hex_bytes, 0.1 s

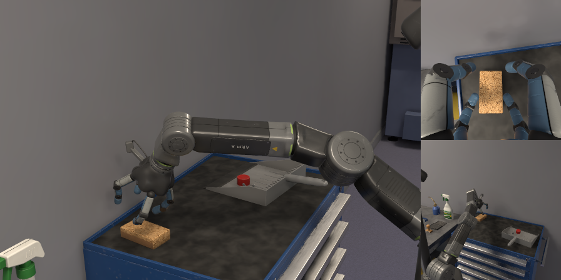R -188 589 1201, -45 83 33, 89 39 22, 79, tips 0 -47 146, 47 0 147, 0 48 147, -47 0 147. Camera 677, -1 33 94, 100 2 0

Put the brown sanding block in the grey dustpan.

7EA80886C80080080073C8007DC8008238008008008177FD7D88017FF
